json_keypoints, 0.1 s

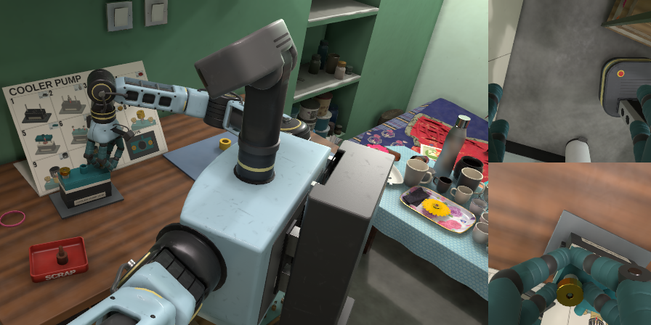R 545 -197 115, 0 0 -100, 2 100 0, 0, tips 18 -5 130, 19 6 130, -19 18 131, -19 -17 130. L 338 472 221, 0 0 -100, 0 -100 0, 112, tips 19 66 131, 19 -66 131, -19 -66 131, -19 66 131. Base. Camera -160 576 811, 32 -78 -55, -89 -44 11
{"right": {"points": [545.2, -196.7, 234.9, 545.1, -207.1, 114.9, 545.4, -187.1, 114.8], "thumb": [18.4, -4.9, 129.6], "index": [18.6, 6.1, 129.9], "middle": [-18.6, 17.9, 130.6], "ring": [-18.6, -17.5, 130.4]}, "left": {"points": [337.9, 472.0, 340.5, 337.7, 405.8, 220.7, 337.8, 537.5, 220.4], "thumb": [18.6, 66.1, 131.0], "index": [18.6, -66.1, 131.0], "middle": [-18.6, -66.1, 131.0], "ring": [-18.6, 66.1, 131.0]}, "base": [0.0, 0.0, 0.000]}

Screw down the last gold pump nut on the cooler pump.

{"right": {"points": [545.8, -191.7, 235.4, 542.9, -201.8, 115.4, 548.3, -182.5, 115.3], "thumb": [18.4, 2.8, 125.7], "index": [18.6, -7.3, 122.9], "middle": [-18.6, 3.0, 124.2], "ring": [-18.6, -2.8, 124.9]}, "left": {"points": [337.5, 471.9, 340.8, 337.3, 405.7, 220.9, 337.4, 537.4, 220.6]}, "base": [0.1, 0.0, 0.000]}
